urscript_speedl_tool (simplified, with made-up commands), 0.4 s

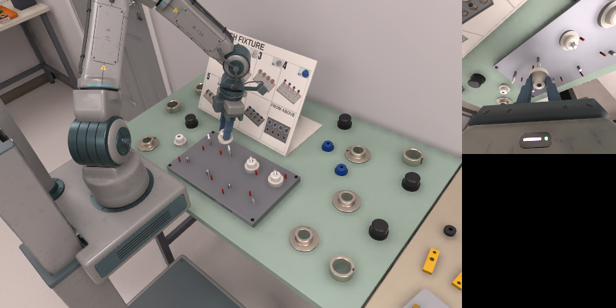R -108 729 877, -27 96 -9, 31 0 -95, 27. Base. Camera 850, -8 68 73, 99 12 0

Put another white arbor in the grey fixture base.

speedl(in_tool([0.016, 0.007, 0.019, 0.03, -0.01, 0.05]), a=5)
rq_move(255)
set_base([0.000, 0.000, 0.000])
